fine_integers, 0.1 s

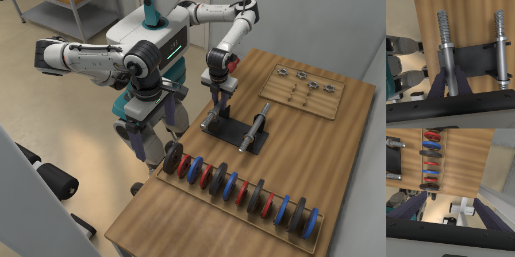R 378 -436 359, 0 0 -100, 0 -100 0, 128. L 376 -28 133, 0 17 -99, 100 0 0, 25. Base. Camera 730 -817 988, -34 55 -76, 86 51 -1
37777,-43601,35904,31413,4,-12,12800,37641,-2815,13293,-21352,-21262,-1810,2458,0,0,0

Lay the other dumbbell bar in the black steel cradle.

37705,-43609,35916,31416,-2,-1,12800,37501,-2781,12193,-21370,-21257,-1844,21,0,3,3
